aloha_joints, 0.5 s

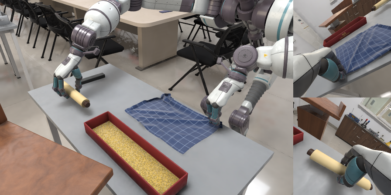R joints 137 40 -114 71 81 -46 39, 999 -302 834, 0 -1 -100, 100 0 0, 33, tips 21 30 153, 30 83 155, 6 84 154. L joints -43 117 68 131 49 -69 82, 659 224 807, 0 0 -100, -100 -6 0, 0, tips 19 -49 154, 29 -63 155, 5 -60 154. Torso joints 281. Base. Camera 1303 580 1363, -54 -64 -55, -76 65 -2
[-0.742, 2.041, 1.195, 2.287, 0.855, -1.205, 1.435, 0.00, 0.019, -0.049, 0.154, 0.029, -0.063, 0.155, 0.005, -0.060, 0.154, 2.390, 0.693, -1.985, 1.233, 1.406, -0.803, 0.683, 0.27, 0.021, 0.030, 0.153, 0.030, 0.083, 0.155, 0.006, 0.084, 0.154, 0.281, 0.000, 0.000, 0.000]

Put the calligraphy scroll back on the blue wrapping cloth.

[-0.741, 2.041, 1.196, 2.288, 0.856, -1.206, 1.435, 0.00, 0.025, -0.081, 0.141, 0.028, -0.042, 0.145, 0.007, -0.052, 0.150, 2.444, 0.706, -2.011, 1.285, 1.415, -0.825, 0.710, 0.15, 0.022, 0.044, 0.150, 0.030, 0.073, 0.152, 0.006, 0.078, 0.153, 0.280, 0.000, 0.000, 0.000]
